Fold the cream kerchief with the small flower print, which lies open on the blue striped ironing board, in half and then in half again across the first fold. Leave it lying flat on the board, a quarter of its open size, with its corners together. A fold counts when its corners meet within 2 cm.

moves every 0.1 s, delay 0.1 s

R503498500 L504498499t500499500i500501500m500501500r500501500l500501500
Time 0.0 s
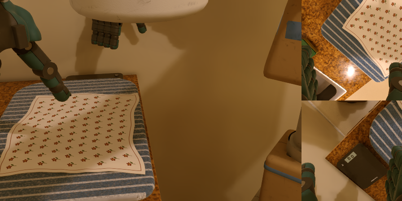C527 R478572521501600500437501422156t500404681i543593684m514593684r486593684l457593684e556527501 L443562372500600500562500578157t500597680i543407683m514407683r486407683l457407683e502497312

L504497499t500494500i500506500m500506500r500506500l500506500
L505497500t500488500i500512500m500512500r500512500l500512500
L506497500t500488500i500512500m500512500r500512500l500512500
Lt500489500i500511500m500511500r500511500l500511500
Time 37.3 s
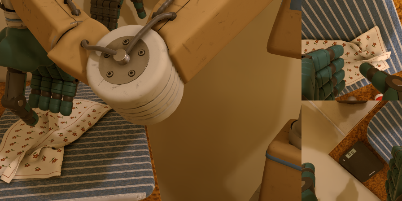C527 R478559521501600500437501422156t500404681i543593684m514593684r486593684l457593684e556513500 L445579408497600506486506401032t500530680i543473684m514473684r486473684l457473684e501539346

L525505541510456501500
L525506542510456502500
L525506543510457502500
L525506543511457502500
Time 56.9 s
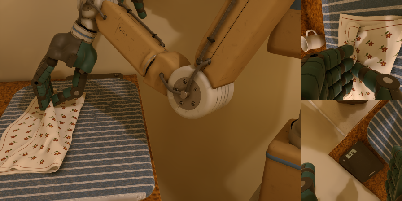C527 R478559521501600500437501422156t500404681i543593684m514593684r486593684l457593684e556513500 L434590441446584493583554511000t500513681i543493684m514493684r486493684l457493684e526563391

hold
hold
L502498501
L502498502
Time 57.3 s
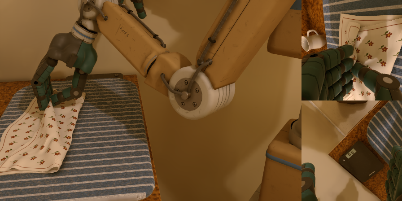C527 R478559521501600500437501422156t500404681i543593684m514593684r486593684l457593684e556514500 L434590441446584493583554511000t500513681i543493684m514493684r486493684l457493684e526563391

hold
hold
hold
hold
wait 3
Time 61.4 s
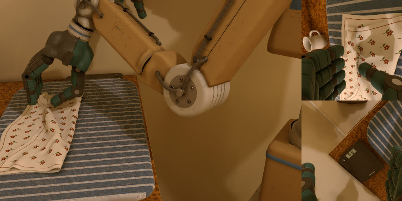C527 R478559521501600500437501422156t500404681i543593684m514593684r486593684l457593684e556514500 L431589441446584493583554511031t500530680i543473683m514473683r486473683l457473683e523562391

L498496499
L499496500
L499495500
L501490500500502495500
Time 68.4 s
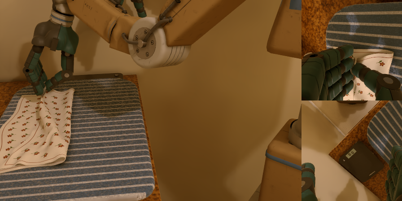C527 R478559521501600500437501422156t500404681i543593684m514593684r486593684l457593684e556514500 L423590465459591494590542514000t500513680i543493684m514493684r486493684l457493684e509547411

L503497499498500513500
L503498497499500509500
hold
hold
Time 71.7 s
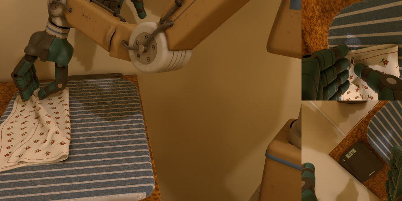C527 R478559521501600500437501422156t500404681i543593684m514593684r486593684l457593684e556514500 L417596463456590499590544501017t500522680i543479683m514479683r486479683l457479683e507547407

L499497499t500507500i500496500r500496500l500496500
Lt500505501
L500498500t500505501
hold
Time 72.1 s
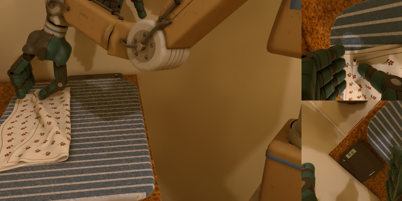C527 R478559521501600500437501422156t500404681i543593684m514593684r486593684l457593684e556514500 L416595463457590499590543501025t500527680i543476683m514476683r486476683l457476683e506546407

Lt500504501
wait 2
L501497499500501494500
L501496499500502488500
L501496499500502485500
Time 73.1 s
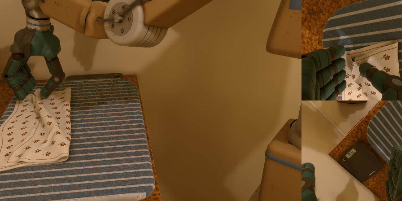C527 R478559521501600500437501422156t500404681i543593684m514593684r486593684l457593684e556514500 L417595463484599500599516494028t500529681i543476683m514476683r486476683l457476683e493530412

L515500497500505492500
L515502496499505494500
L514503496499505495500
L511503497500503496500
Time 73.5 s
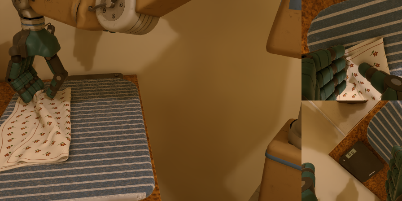C527 R478559521501600500437501422156t500404681i543593684m514593684r486593684l457593684e556514500 L421597462496600500599504486027t500528680i543476683m514476683r486476683l457476683e492528412

L508502498500502497500
L506500498499501498500
hold
hold
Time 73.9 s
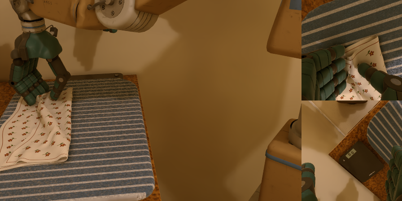C527 R478559521501600500437501422156t500404681i543593684m514593684r486593684l457593684e556514500 L423597462500600500599500483026t500527680i543476683m514476683r486476683l457476683e492527413

hold
L504500499501500503500
L505500499501500505500
L505500498501500504500
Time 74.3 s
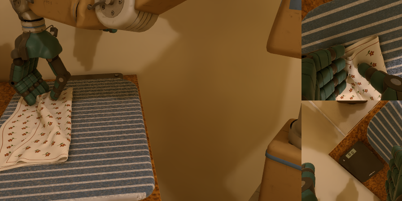C527 R478559521501600500437501422156t500404681i543593684m514593684r486593684l457593684e556514500 L423597462498600501599502483026t500527680i543476683m514476683r486476683l457476683e493530411

Lt500502500
hold
hold
L503500499t500509501i500494500m500494500r500494500l500494500
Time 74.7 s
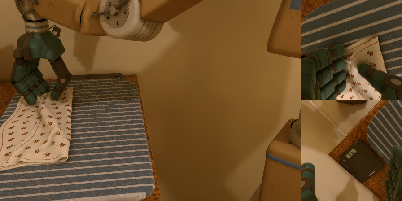C527 R478559521501600500437501422156t500404681i543593684m514593684r486593684l457593684e556514500 L424597462496600501598504483025t500526680i543476683m514476683r486476683l457476683e494531410

L504500499t500516501i500489500m500489500r500489500l500489500
Lt500524500i500484500m500484500r500484500l500484500
L505501499t500531499i500482500m500482500r500482500l500482500
L505501499t500535498i500481500m500481500r500481500l500481500
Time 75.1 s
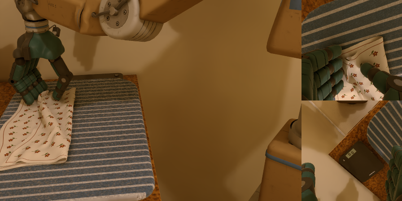C527 R478559521501600500437501422156t500404681i543593684m514593684r486593684l457593684e556514500 L424597462496600501598504483050t500539680i543464684m514464684r486464684l457464684e494532410

L505501499t500537496i500482500m500482500r500482500l500482500
L505501499500499500500t500531496i500487500m500487500r500487500l500487500
L505500499
L504498499500500500500t500512498
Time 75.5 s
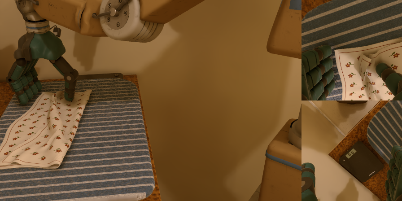C527 R478559521501600500437501422156t500404681i543593684m514593684r486593684l457593684e556514500 L425598462497600501599503484103t500573678i543445684m514445684r486445684l457445684e494532410

L504497499t500501500
L504497499t500486503
Lt500482504
L504498499t500483503
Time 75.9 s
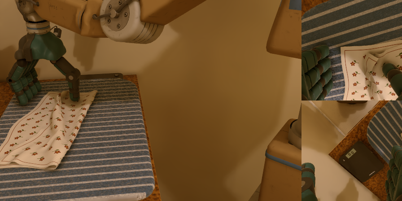C527 R478559521501600500437501422156t500404681i543593684m514593684r486593684l457593684e556514500 L425598462497600501599503483106t500575678i543443684m514443684r486443684l457443684e494533410

L504498499t500486502
L504499499t500489502
L504500499500500500500t500490501
Lt500492501
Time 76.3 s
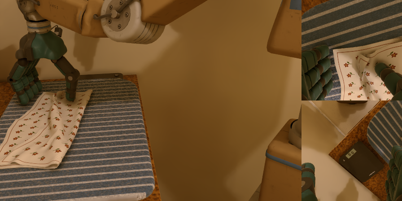C527 R478559521501600500437501422156t500404681i543593684m514593684r486593684l457593684e556514500 L426597462498600501599502483093t500561680i543443684m514443684r486443684l457443684e494533410

L503500499
L503500499
L503500499
L504500499t500498500
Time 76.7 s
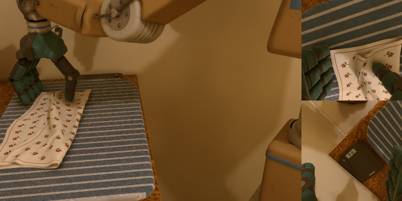C527 R478559521501600500437501422156t500404681i543593684m514593684r486593684l457593684e556514500 L426597462498600501599502483089t500558681i543443684m514443684r486443684l457443684e494533410

hold
L504500498t500499500
Lt500501500
hold
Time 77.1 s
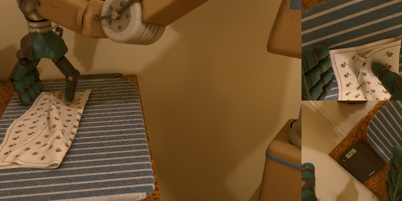C527 R478559521501600500437501422156t500404681i543593684m514593684r486593684l457593684e556514500 L427597461498600501599502483088t500557680i543443684m514443684r486443684l457443684e495533409

Lt500502500
Lt500503500
Lt500504500
Lt500497500i500503500m500503500r500503500l500503500
L503496499t500491500i500508500m500508500r500508500l500508500
L503492499t500488500i500512500m500512500r500512500l500512500
L503489499t500488500i500512500m500512500r500512500l500512500
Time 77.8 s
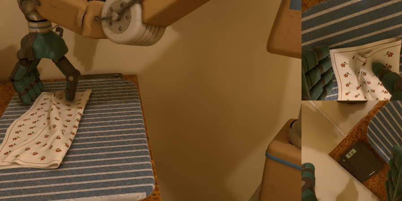C527 R478559521501600500437501422156t500404681i543593684m514593684r486593684l457593684e556514500 L427597461498600501599502483082t500555680i543447684m514447684r486447684l457447684e495534409

L503488500t500488500i500512500m500512500r500512500l500512500
L504489500t500488500i500512500m500512500r500512500l500512500
L506489501499501500500t500488500i500512500m500512500r500512500l500512500
L509492501499502500500t500488500i500512500m500512500r500512500l500512500
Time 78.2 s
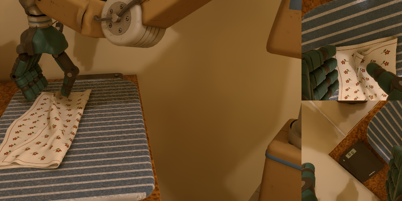C527 R478559521501600500437501422156t500404681i543593684m514593684r486593684l457593684e556514500 L428593461497600501599503483056t500543680i543461684m514461684r486461684l457461684e495534408

L511493501500503500500t500492500i500506500m500506500r500506500l500506500
L511495501500504500500t500493498i500503499m500503499r500503499l500503499
L511495501500503500500t500498500i500502500m500502500r500502500l500502500
L511495501500503499500t500498500i500501500m500501500r500501500l500501500
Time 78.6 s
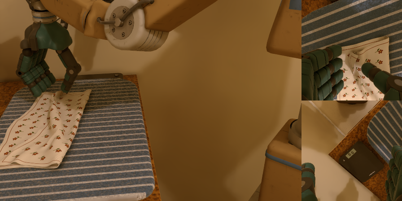C527 R478559521501600500437501422156t500404681i543593684m514593684r486593684l457593684e556514500 L432591462497600501598503478038t500533680i543470683m514470683r486470683l457470683e497537407

L510495501500503499500t500490497i500505499m500505499r500505499l500505499
L510494501500503500500t500499500i500502500m500502500r500502500l500502500
L511495501500503500500t500497500
L508496501t500490497i500504499m500504499r500504499l500504499
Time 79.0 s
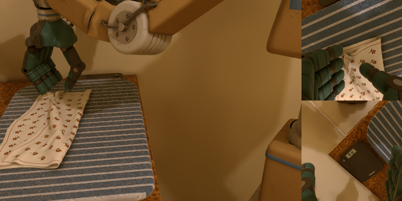C527 R478559521501600500437501422156t500404681i543593684m514593684r486593684l457593684e556514500 L435589463498600501596503474032t500530679i543473683m514473683r486473683l457473683e499539407

L505498500t500500501i500500501m500500501r500500501l500500501
L505502499t500493498i500503499m500503499r500503499l500503499
L507506499t500504502i500499501m500499501r500499501l500499501
L509508498
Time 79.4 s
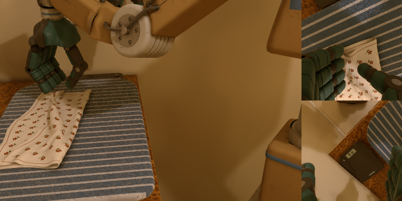C527 R478559521501600500437501422156t500404681i543593684m514593684r486593684l457593684e556514500 L437590463498600501596502473026t500526679i543474683m514474683r486474683l457474683e500540407

L509508498
L509508497
L508507498
L507507498
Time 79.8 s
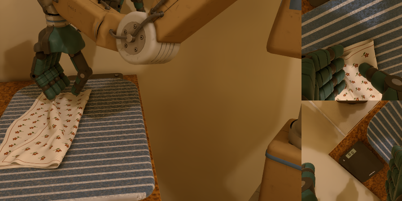C527 R478559521501600500437501422156t500404681i543593684m514593684r486593684l457593684e556514500 L439595462498600501596502473030t500529680i543473684m514473684r486473684l457473684e503544405

L506506499
L504504500
L503502500
L503501499
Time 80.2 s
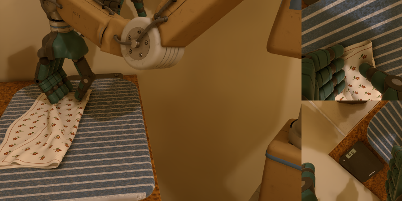C527 R478559521501600500437501422156t500404681i543593684m514593684r486593684l457593684e556514500 L441597462498600501596502473030t500529680i543473684m514473684r486473684l457473684e504545405

Lm500501500r500501500
hold
hold
L502501500t500507500i500495500m500495500r500495500l500495500
L500501500t500514500i500489500m500487499r500487499l500489500
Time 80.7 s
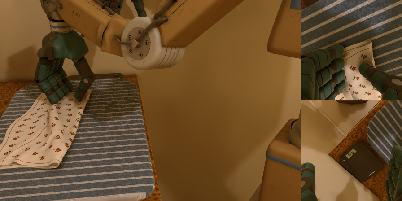C527 R478559521501600500437501422156t500404681i543593684m514593684r486593684l457593684e556514500 L441597462498600501596502473031t500530680i543473684m514473684r486473684l457473684e504545405

L499501500499500499500t500522500i500484500m500480499r500479499l500484500
L499501500t500529499i500481500m500473498r500473498l500481500
L500500500t500534498i500482500m500473498r500477499l500482500
L500500500t500531497m500486500r500487500
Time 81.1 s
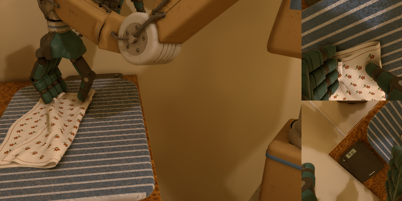C527 R478559521501600500437501422156t500404681i543593684m514593684r486593684l457593684e556514500 L439598462499600500596501473076t500552680i543451683m514451683r486451683l457451683e502543406

L500500500t500524496m500494500r500495500
L499499500t500516497m500499500
L499498500t500504500m500501500r500501500
L499498500t500487503i500503500m500503500r500503500l500503500
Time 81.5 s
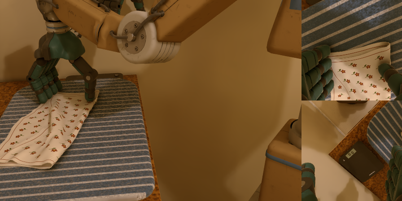C527 R478559521501600500437501422156t500404681i543593684m514593684r486593684l457593684e556514500 L438598462499600500596501473101t500573677i543446683m514446683r486446683l457446683e502542407

L499498501t500476503i500506500m500506500r500506500l500506500
L498498501t500469501i500508500m500508500r500508500l500508500
L499498501t500476500i500507500m500507500r500507500l500507500
L499499500t500485500i500507500m500507500r500507500l500507500
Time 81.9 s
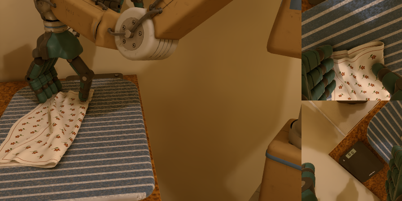C527 R478559521501600500437501422156t500404681i543593684m514593684r486593684l457593684e556514500 L437598463499600500596501473071t500550680i543453683m514453683r486453683l457453683e500540408

L499500500t500492500i500507500m500507500r500507500l500507500
L499500500i500507500m500507500r500507500l500507500
L499499500t500498500
L498500500i500504500m500504500r500504500l500504500
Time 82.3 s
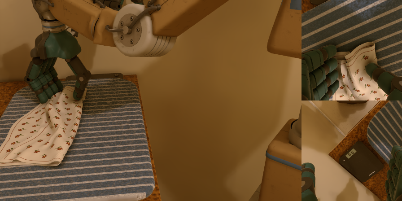C527 R478559521501600500437501422156t500404681i543593684m514593684r486593684l457593684e556514500 L435598463499600500596501473057t500543680i543460683m514460683r486460683l457460683e500539408

L498500500i500503500m500503500r500503500l500503500
L499500500t500500501
hold
Li500501500m500501500r500501500l500501500
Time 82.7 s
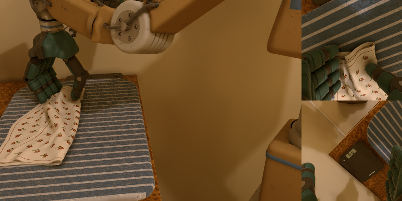C527 R478559521501600500437501422156t500404681i543593684m514593684r486593684l457593684e556514500 L434597463499600500596501473055t500544680i543463683m514463683r486463683l457463683e499538409

L502500499
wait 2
L504500499t500502500i500498500m500498500r500498500l500498500
L506500498t500509501i500489501m500489501r500489501l500489501
L507500498t500518500i500479500m500479500r500479500l500479500
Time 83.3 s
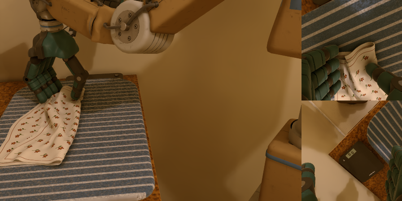C527 R478559521501600500437501422156t500404681i543593684m514593684r486593684l457593684e556514500 L435597463499600500596501473058t500545680i543461684m514461684r486461684l457461684e499538409

L507500498500500500500t500520500i500478500m500478500r500478500l500478500
L507500498t500519499
L507499499t500516499
L507499499t500513499
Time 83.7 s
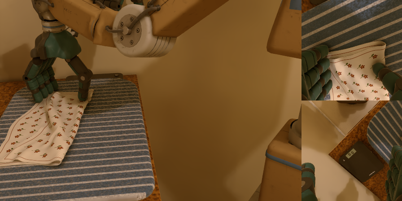C527 R478559521501600500437501422156t500404681i543593684m514593684r486593684l457593684e556514500 L436598463500600500596500473098t500563680i543440684m514440684r486440684l457440684e500540408

L507499499
L507498498
L507498498t500503500m500499500
L506498499t500497501i500501500m500501500r500501500l500501500
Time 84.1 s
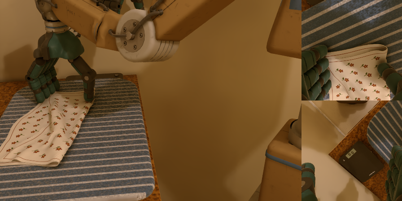C527 R478559521501600500437501422156t500404681i543593684m514593684r486593684l457593684e556514500 L439598462499600500596501473106t500571680i543439684m514439684r486439684l457439684e502542407

L506498500t500492501i500502500m500502500r500502500l500502500
L506498499t500487501i500504500m500504500r500504500l500504500
L506498499t500487501i500504500m500504500r500504500l500504500
L505499499t500490500i500504500m500504500r500504500l500504500
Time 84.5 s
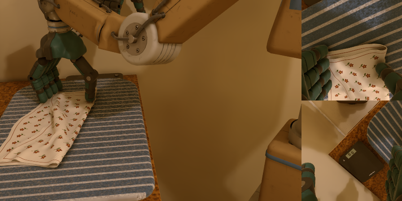C527 R478559521501600500437501422156t500404681i543593684m514593684r486593684l457593684e556514500 L440598462499600500596501473094t500562681i543442684m514442684r486442684l457442684e503543406

Lt500494500i500504500m500504500r500504500l500504500
Lt500497500
Li500503500m500503500r500503500l500503500
Lt500499500i500503500m500503500r500503500l500503500
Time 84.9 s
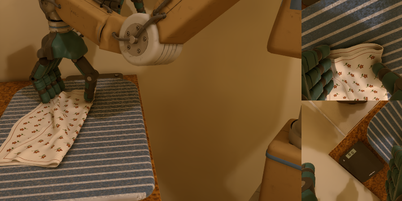C527 R478559521501600500437501422156t500404681i543593684m514593684r486593684l457593684e556514500 L440598462500600500596500473087t500558681i543446684m514446684r486446684l457446684e503543406

hold
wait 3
L504499499
L506499499
L507499499
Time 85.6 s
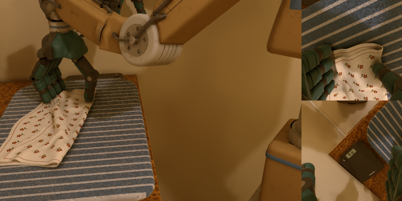C527 R478559521501600500437501422156t500404681i543593684m514593684r486593684l457593684e556514500 L441598462500600500596500473085t500558680i543448684m514448684r486448684l457448684e503544406

L506499499
L506499499i500501500m500501500r500501500l500501500
L506499499
L505499499
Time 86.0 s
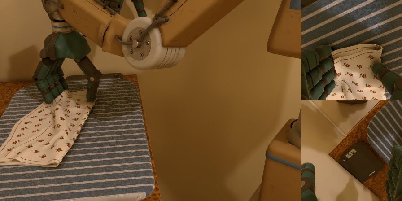C527 R478559521501600500437501422156t500404681i543593684m514593684r486593684l457593684e556514500 L443598462499600500596501473084t500557680i543448684m514448684r486448684l457448684e505545406

L504498499
L503495499
L502491499
L501485499
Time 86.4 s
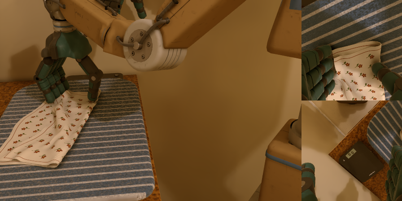C527 R478559521501600500437501422156t500404681i543593684m514593684r486593684l457593684e556514500 L444596461499600500596501473084t500557680i543448684m514448684r486448684l457448684e505546405

L501481499
L498479495501499501500t500504500i500494500m500494500r500494500l500494500
L495480492502498502500t500507500i500491500m500491500r500491500l500491500
L494481489502498503500i500491500m500491500r500491500l500491500
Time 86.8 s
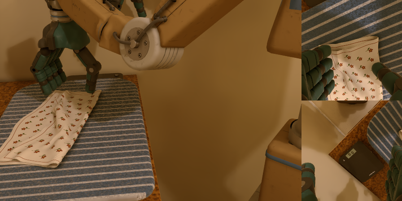C527 R478559521501600500437501422156t500404681i543593684m514593684r486593684l457593684e556514500 L442589460497600502597503475090t500559681i543444684m514444684r486444684l457444684e503545403

R503498499 L493482489502498503500
L495486492
L497490495
L500494498500500500500
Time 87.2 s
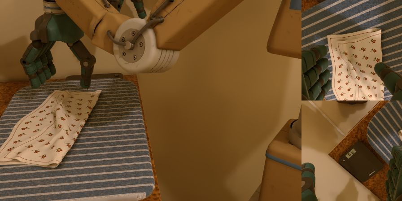C527 R478559521501600500437501422156t500404681i543593684m514593684r486593684l457593684e556514500 L439583456495600504597506476099t500564681i543439684m514439684r486439684l457439684e500544399

hold
hold
hold
L501500495500518500500t500503500i500497500m500497500r500497500l500497500
L500502491500537499500t500504500i500496500m500496500r500496500l500496500
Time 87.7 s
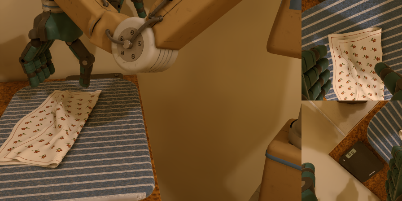C527 R478559521501600500437501422156t500404681i543593684m514593684r486593684l457593684e556514500 L439583456495600504596506473099t500564681i543439684m514439684r486439684l457439684e500544398

L499503489500545498500
L500503490500545498500
L500503491500545498500
L500503491500545498500
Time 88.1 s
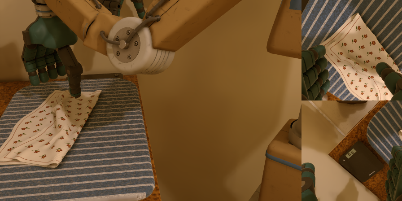C527 R478559521501600500437501422156t500404681i543593684m514593684r486593684l457593684e556514500 L438585451502600505552503415106t500567681i543436684m514436684r486436684l457436684e498542394

L500503491500545498500
L500503490500544498500
L500503490500544498500
L501502491500542499500
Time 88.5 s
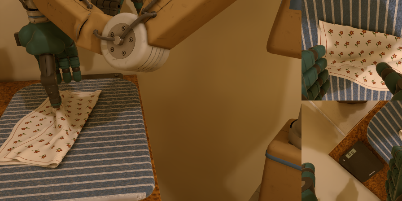C527 R478559521501600500437501422156t500404681i543593684m514593684r486593684l457593684e556514500 L437587447508600503495503400106t500567681i543435684m514435684r486435684l457435684e495540394

L501501495500526499500
hold
hold
L502497500500499501500
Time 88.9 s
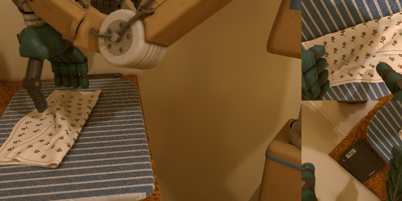C527 R478559521501600500437501422156t500404681i543593684m514593684r486593684l457593684e556514500 L437588445510599500464503407106t500567681i543435684m514435684r486435684l457435684e495540394

hold
hold
L503508499500499500500
L503517499500498500500
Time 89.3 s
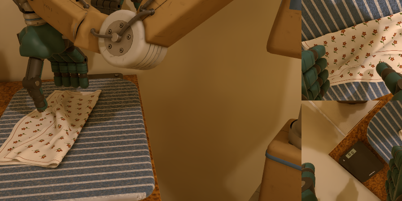C527 R478559521501600500437501422156t500404681i543593684m514593684r486593684l457593684e556514500 L437588445509600500465503407106t500567681i543435684m514435684r486435684l457435684e496540394

L503518499
L502512499
L502507499
L502504500
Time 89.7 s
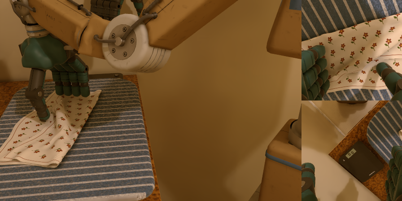C527 R478559521501600500437501422156t500404681i543593684m514593684r486593684l457593684e556514500 L437596445510600500466503406106t500567681i543435684m514435684r486435684l457435684e497542394

hold
hold
hold
L502499500
L502500499
